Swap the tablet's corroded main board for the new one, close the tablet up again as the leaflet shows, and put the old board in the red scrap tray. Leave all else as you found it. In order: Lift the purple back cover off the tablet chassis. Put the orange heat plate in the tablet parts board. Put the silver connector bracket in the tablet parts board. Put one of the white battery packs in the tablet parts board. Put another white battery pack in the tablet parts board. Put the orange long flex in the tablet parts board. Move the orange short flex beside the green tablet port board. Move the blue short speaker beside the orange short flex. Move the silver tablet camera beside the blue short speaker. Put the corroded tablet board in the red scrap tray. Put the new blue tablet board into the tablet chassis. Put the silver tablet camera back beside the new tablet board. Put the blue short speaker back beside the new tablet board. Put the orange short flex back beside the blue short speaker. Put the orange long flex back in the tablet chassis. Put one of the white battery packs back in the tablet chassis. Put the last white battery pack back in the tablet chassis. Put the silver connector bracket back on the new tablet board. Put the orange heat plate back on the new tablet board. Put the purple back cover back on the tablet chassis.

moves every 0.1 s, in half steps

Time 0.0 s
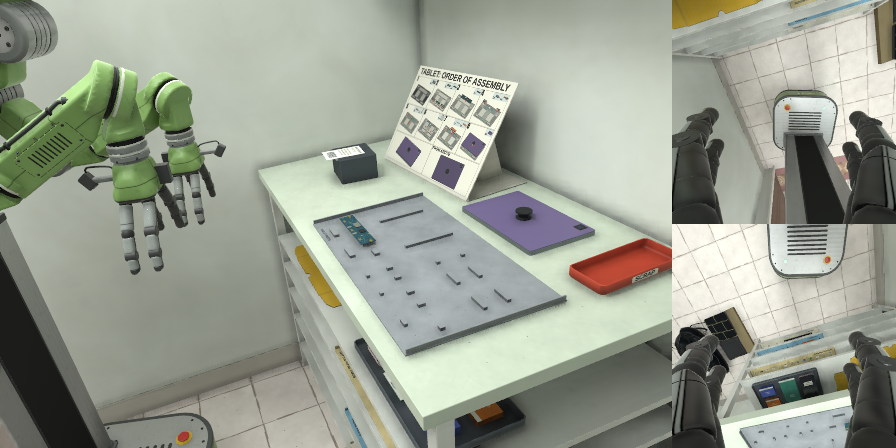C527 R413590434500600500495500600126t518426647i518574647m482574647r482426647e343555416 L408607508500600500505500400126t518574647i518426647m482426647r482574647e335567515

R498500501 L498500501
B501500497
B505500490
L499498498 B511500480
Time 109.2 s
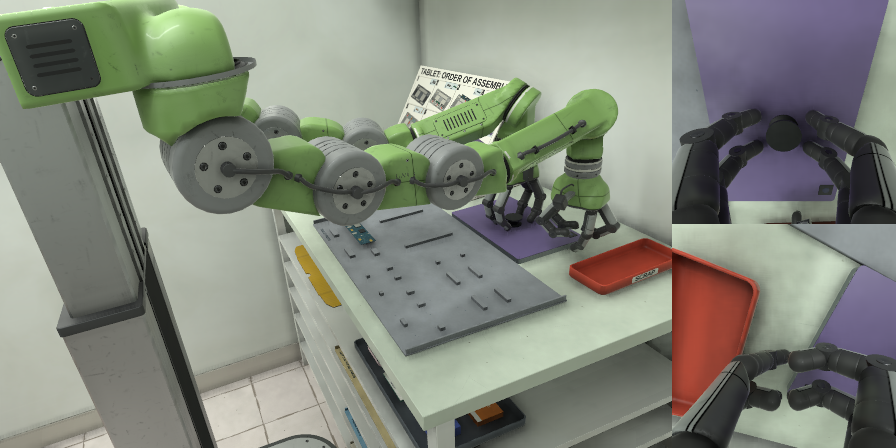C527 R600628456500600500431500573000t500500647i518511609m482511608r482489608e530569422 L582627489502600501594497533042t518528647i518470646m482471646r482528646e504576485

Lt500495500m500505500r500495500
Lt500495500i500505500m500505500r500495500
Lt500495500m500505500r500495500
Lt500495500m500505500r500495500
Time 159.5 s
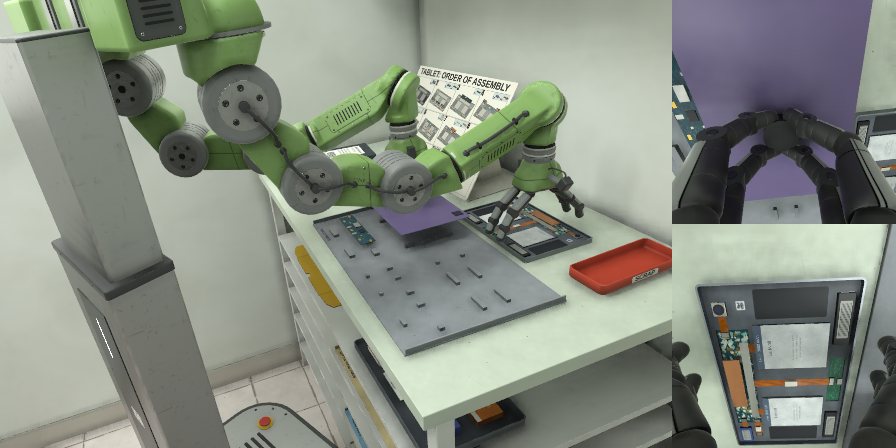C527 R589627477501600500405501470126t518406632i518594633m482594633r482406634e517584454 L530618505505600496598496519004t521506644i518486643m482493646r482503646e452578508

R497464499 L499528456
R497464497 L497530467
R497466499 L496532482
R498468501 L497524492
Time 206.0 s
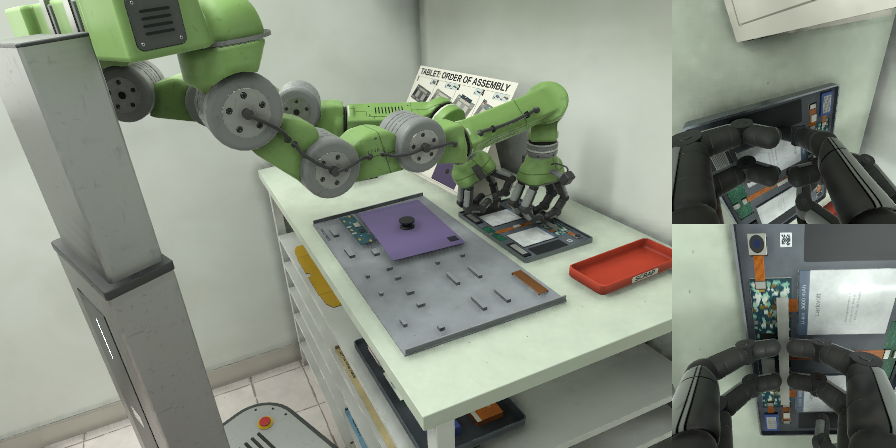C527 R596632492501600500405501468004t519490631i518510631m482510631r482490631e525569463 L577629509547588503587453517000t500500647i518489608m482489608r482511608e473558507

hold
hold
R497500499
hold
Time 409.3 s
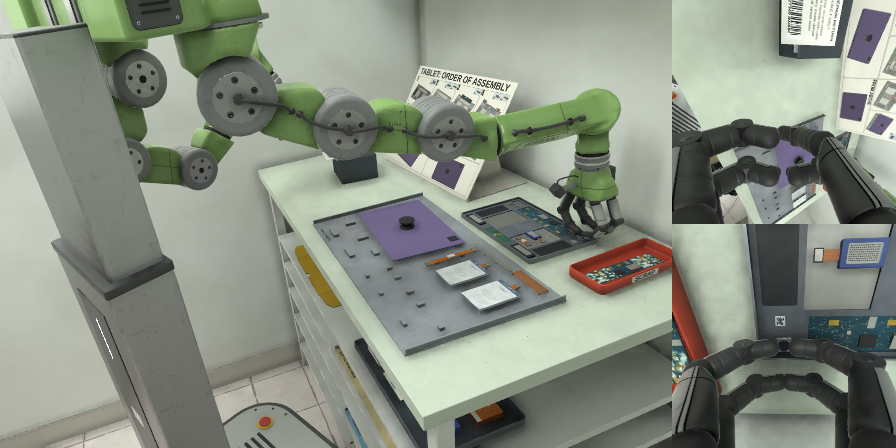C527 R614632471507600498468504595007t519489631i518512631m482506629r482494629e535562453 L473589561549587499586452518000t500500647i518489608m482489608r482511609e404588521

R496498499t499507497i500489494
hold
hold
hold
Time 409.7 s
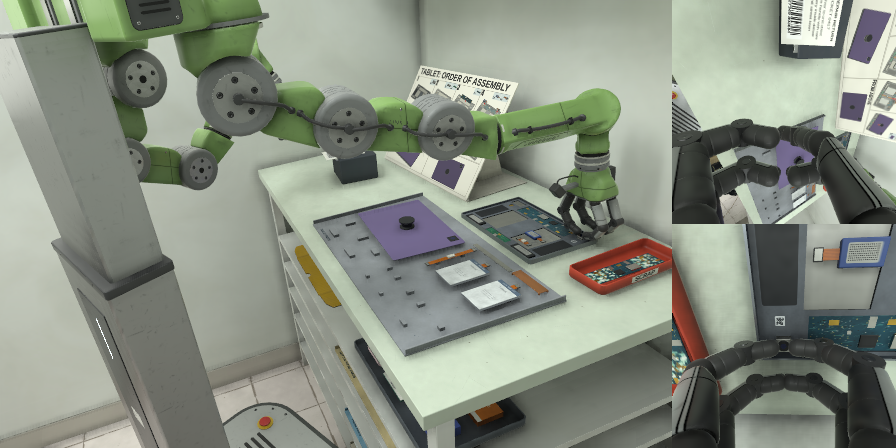C527 R614633471507600498468504595007t518489632i518512631m482506629r482494629e535561453 L473590561549587499586452518000t500500647i518489608m482489608r482511609e404588521

hold
R495498498
hold
hold
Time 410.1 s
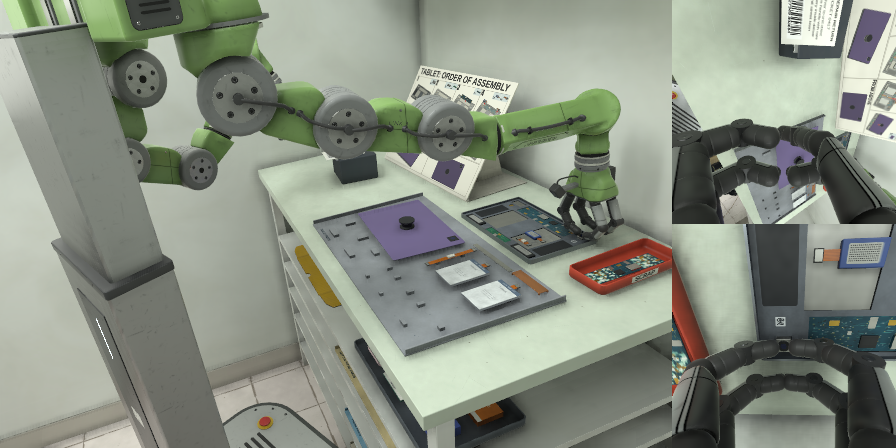C527 R614633471507600498468504595007t518489632i518512631m482506629r482494629e535561453 L472590561549587499586452518000t500500647i518489608m482489608r482511609e404588521

R495500498
hold
hold
R497498499
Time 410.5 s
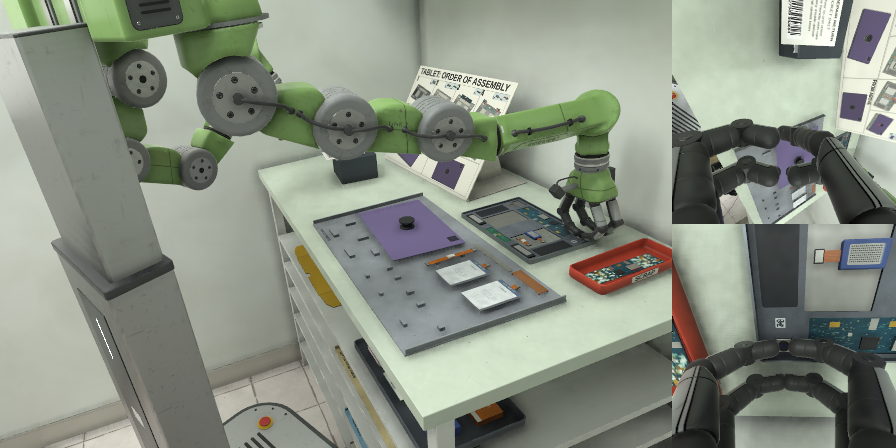C527 R614633471506600498468504595007t518489632i518512631m482506629r482494629e535562453 L472590561549587499586452518000t500500647i518489608m482489608r482511609e404588521

hold
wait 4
R496498499
hold
R496500499
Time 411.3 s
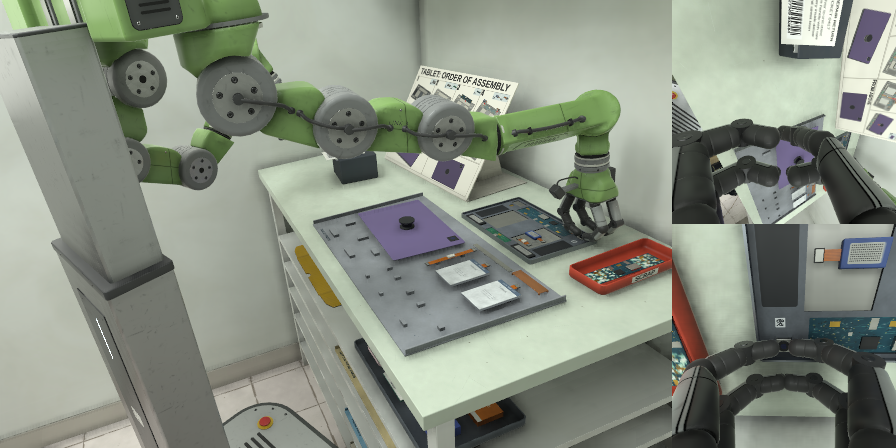C527 R614633471507600498468504595007t518489632i518512631m482506629r482494629e535561453 L472589561549587499586452518000t500500647i518489608m482489608r482511609e404588521

hold
hold
Rt500505497i499492496m500496498r500505498
Rt500502499i500497499m500498499r500502499
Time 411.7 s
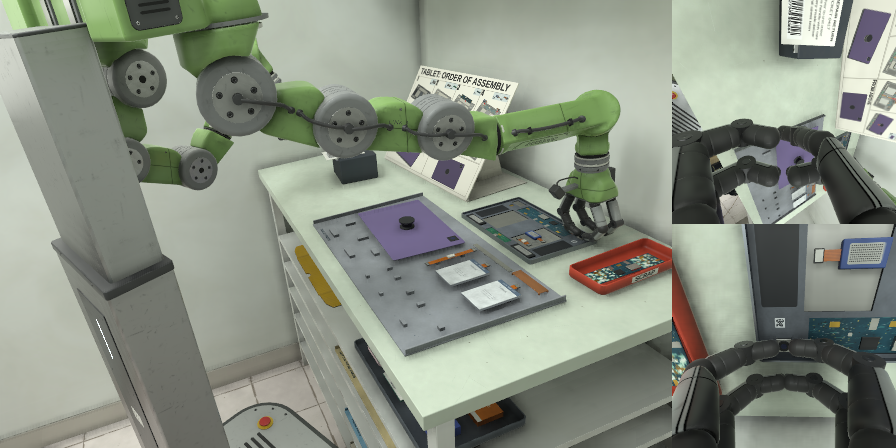C527 R614633471507600498468504595007t518489632i518512631m482506629r482494629e535561453 L472590561549587499586452518000t500500647i518489608m482489608r482511609e404588521

Rt500499500i500501500m500501500r500499500
Rt500498500
Rt500497500i500502500m500502500r500498500
Rt500496500i500503500m500502499r500497499
Rt500495501i500505501m500503500r500497500
Ri500505500
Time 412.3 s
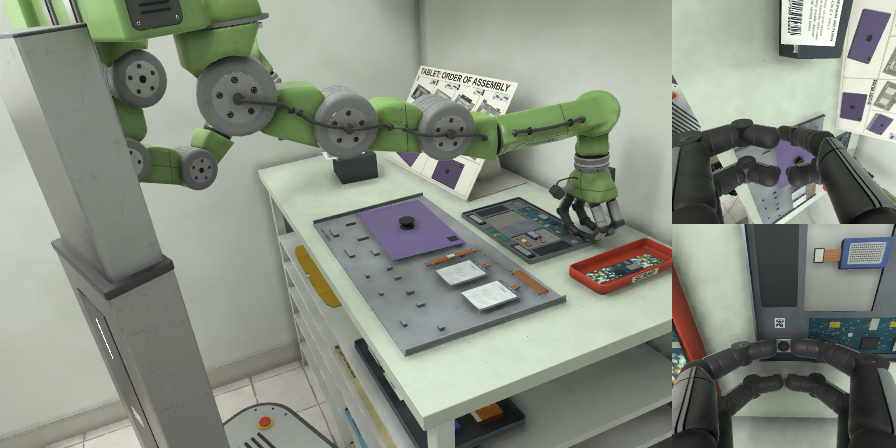C527 R614633471507600498468504595012t518486631i518515631m482509629r482491629e535561453 L472590561549587499586452518000t500500647i518489608m482489608r482511609e404588521

Rt500496501i500504500
Ri500503500r500499500
Rt500497501i500501500
Rt500497502i500499500
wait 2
Ri500498500
hold
R497498499
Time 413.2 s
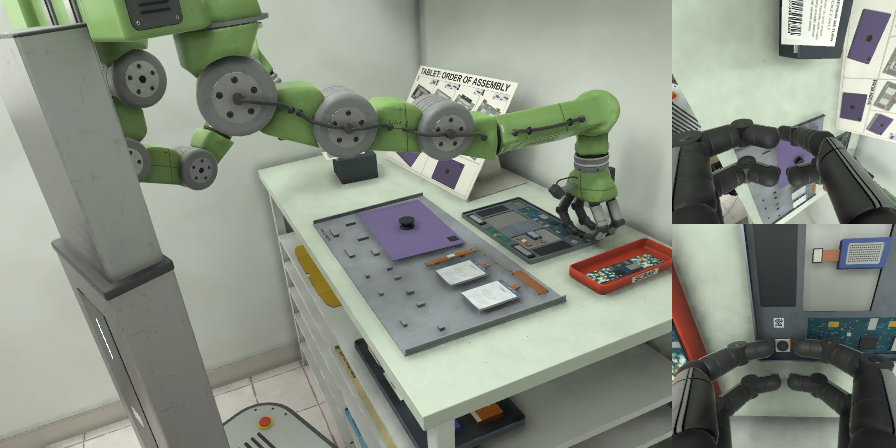C527 R614633471507600498468504595016t518484631i518516631m482510629r482489629e535561453 L472590561549587499586452518000t500500647i518489608m482489608r482511609e404588521

R497496499
R497494499t500498502
R497490497t500498502
R495490498
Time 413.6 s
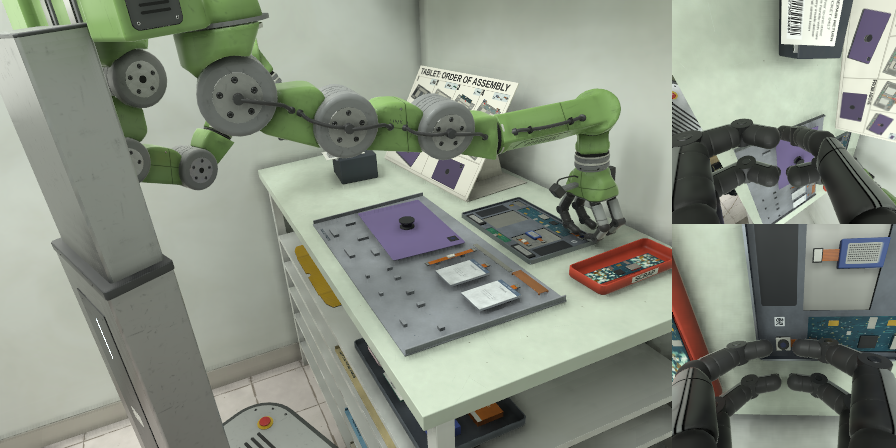C527 R614632471507600498468504595017t518482633i518516631m482510629r482489629e535561453 L473590561549587499586452518000t500500647i518489608m482489608r482511609e404588521

R496492499t500501500i500499500m500502500r500498500
Rt500503498
Rm500503501r500498501
Rt500503498i500499500r500498501
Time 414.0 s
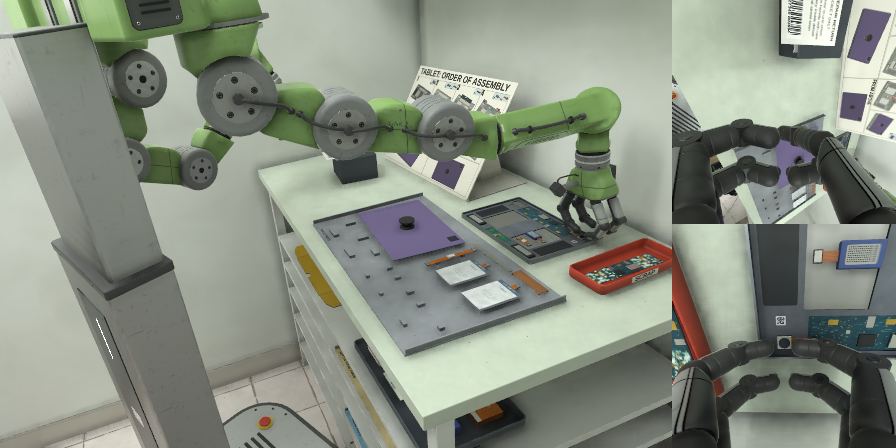C527 R614632471507600498468504595015t518484632i518515631m482512629r482488630e535561453 L473589561549587499586452518000t500500647i518489608m482489608r482511609e404588521

hold
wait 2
R496494499
R494492500
R494488500
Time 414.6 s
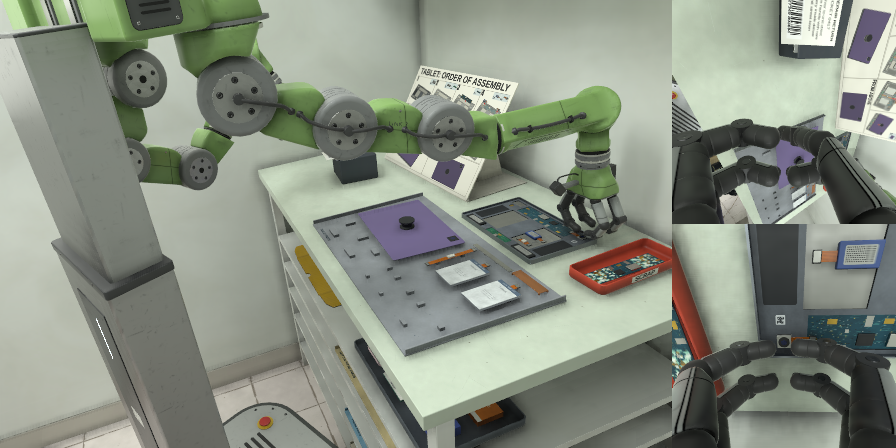C527 R614631471507600498468504595012t518486631i518514631m482513630r482486630e535562453 L473589561549587499586452518000t500500647i518489608m482489608r482511609e404588521

R496484499
R496482499500498500500
R494480500500488500500
R490480502500478500500
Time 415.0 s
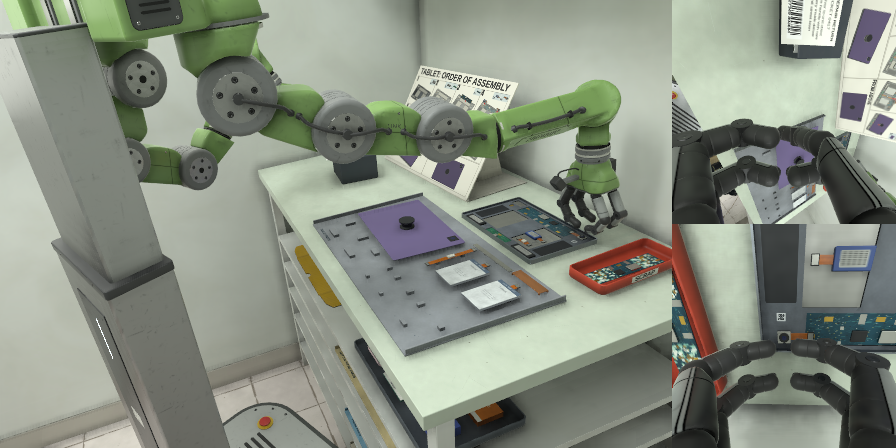C527 R614628471507600498465504593012t518486631i518514631m482513630r482486630e534562453 L473590561549587499586452518000t500500647i518489608m482489608r482511609e404588521

R484480504502470499500
R479484506502464499500
R476490504500462500500
R474492505500464500500
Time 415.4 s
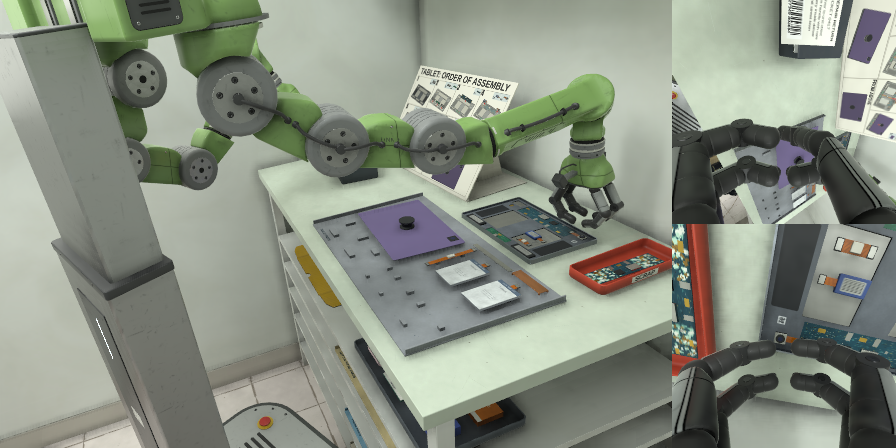C527 R611625472507600501443503582012t518486631i518514631m482513630r482486630e531567452 L472589561549587499586452518000t500500647i518489608m482489608r482511609e404588521

R475494507500464500500
R475494507502464499500
R475492507502464499500e485504499
R474492505501464502500
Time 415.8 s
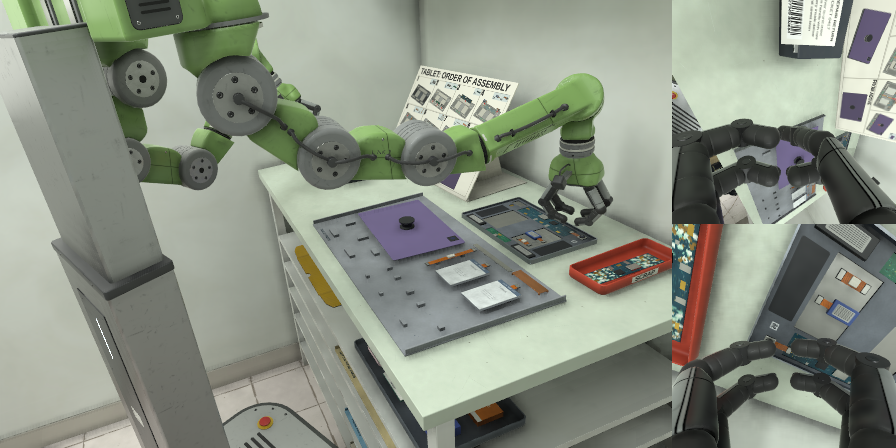C527 R606624473507600504424503565012t518486631i518514631m482513630r482486630e527571452 L473590561549587499586452518000t500500647i518489608m482489608r482511609e404588521

R477492506501462502500
R474496505501464502500
R477492506502464499500
R477492506500464500500
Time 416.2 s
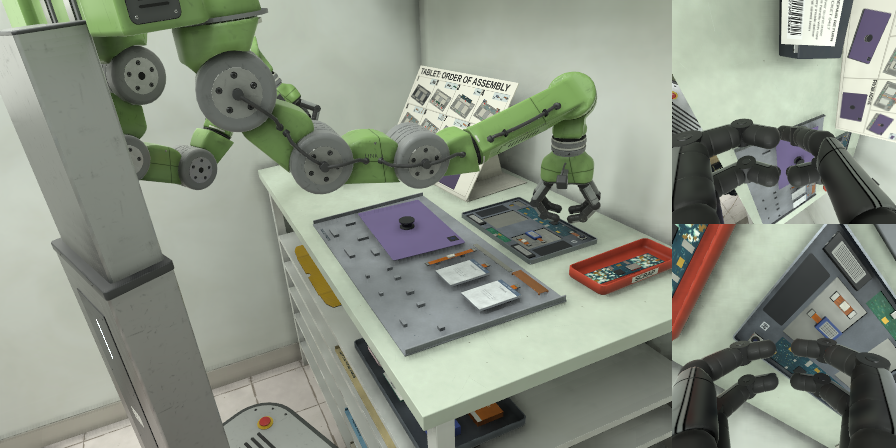C527 R601623475506600506410502543012t518486631i518514631m482513630r482486630e524572451 L473590561549587499586452518000t500500647i518489608m482489608r482511609e404588521

R477492506500464500500
R474492505501464502500
R476492504503464501500
R477492506501464502500
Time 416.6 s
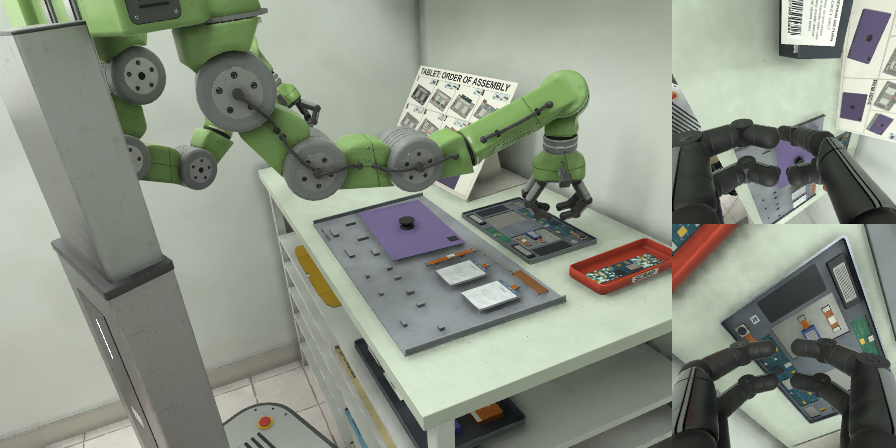C527 R597622476504600508402502518012t518486631i518514631m482513630r482486630e521573451 L472590561549587499586452518000t500500647i518489608m482489608r482511609e404588521

R477494506501464502500
R477494508501464502500
R477496506501464502500
R479494507500466500500
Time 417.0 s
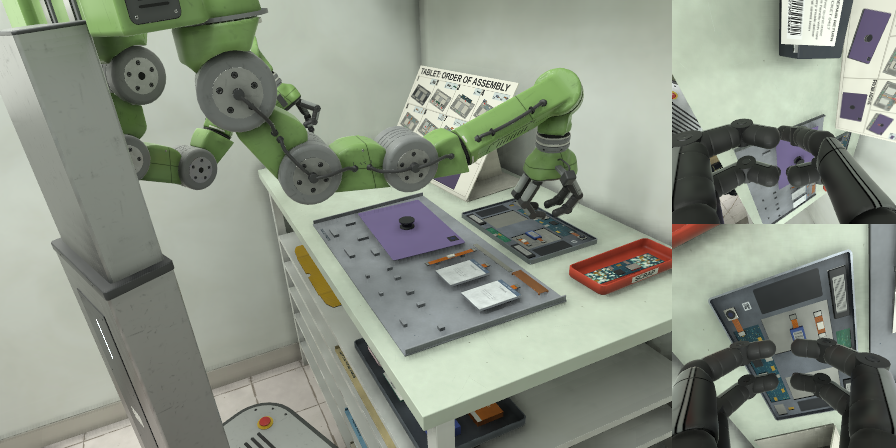C527 R593621477500600509400501492012t518486631i518514631m482513630r482486630e520573451 L472590561549587499586452518000t500500647i518489608m482489608r482511609e404588521

R481494507500470500500
R483494506501474502500
R484494504501480502500
R486496503500484500500
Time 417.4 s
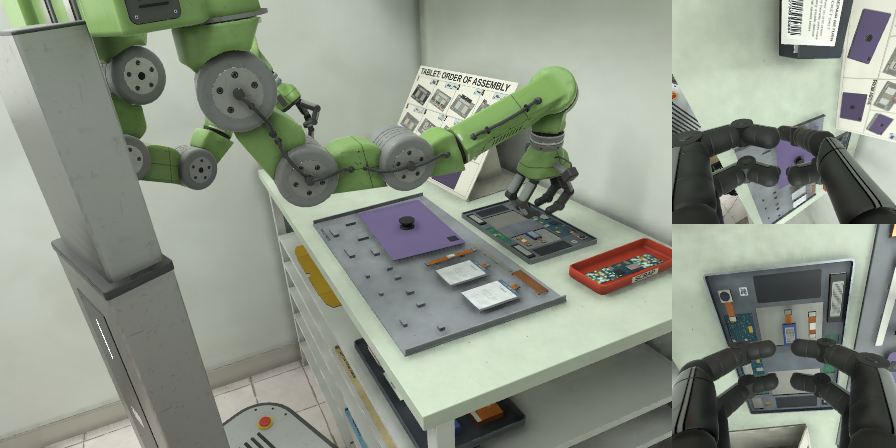C527 R589620478498600509404501473012t518486631i518514631m482513630r482486630e518572452 L472590561549587499586452518000t500500647i518489608m482489608r482511609e404588521

R490496502500490500500
R494496500500494500500
hold
hold
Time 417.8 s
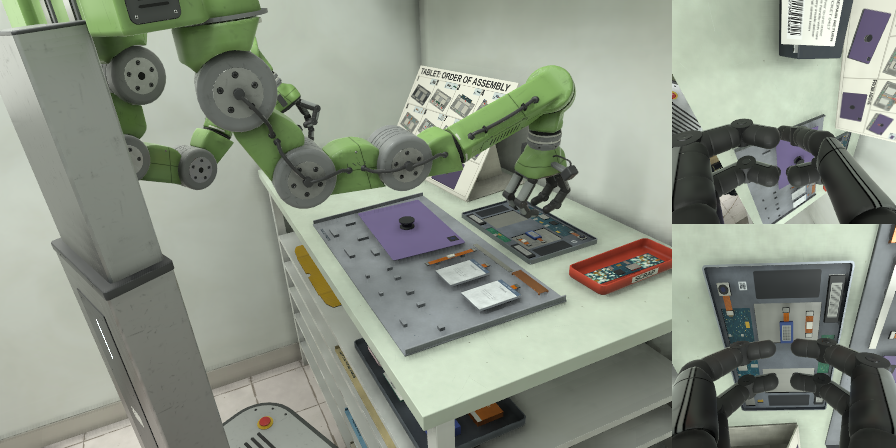C527 R588620479498600509405501468012t518486631i518514631m482513630r482486630e517572452 L472590561549587499586452518000t500500647i518489608m482489608r482511609e404588521

hold
hold
R498498501
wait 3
Rt500498502i500502502m500503503r500497503
Rt500486511i500514511m500515512r500485512
Rt500467517i500536518m500537518r500463518
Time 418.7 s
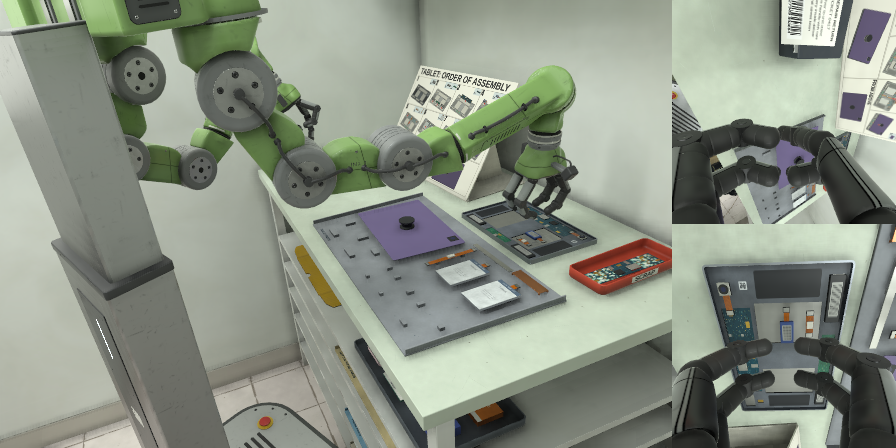C527 R589620479498600509405501468027t518478638i518522638m482522638r482478638e517572452 L472590561549587499586452518000t500500647i518489608m482489608r482511609e404588521

Rt500451514i500549514m500549514r500451514
Rt501459506i500545505m500545505r500456505
Rt501472499i500528498m500528498r500472498
hold
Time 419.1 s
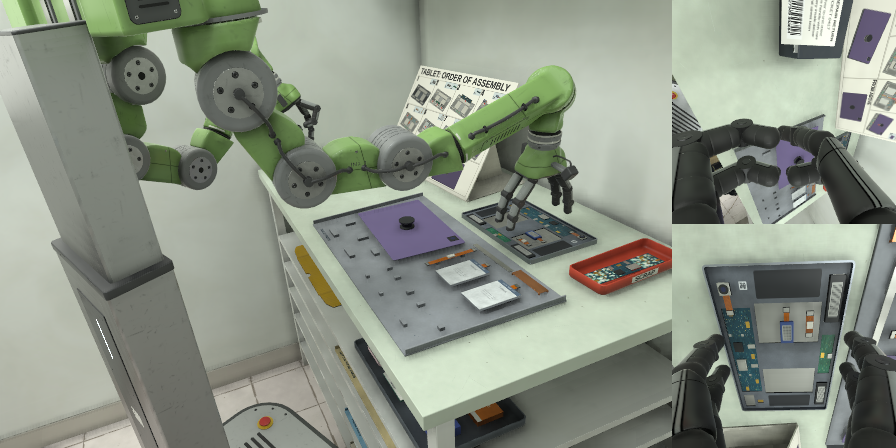C527 R589620479498600509405501468126t519429648i518571648m482571648r482429648e517572452 L472590561549587499586452518000t500500647i518489608m482489608r482511609e404588521

hold
Rt500498499
Rt500509500i500495500m500495500r500505500
R496500499t500512500i500490500m500489500r500511500
